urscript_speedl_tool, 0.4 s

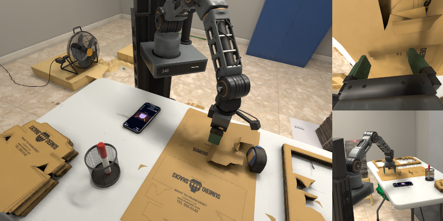R 219 476 444, 3 100 0, -46 1 -89, 94. Camera 514, 4 66 75, 100 -7 0

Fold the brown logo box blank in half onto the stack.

speedl(in_tool([0.025, 0.098, 0.044, 0.00, 0.00, 0.00]), a=5)
rq_move(1)
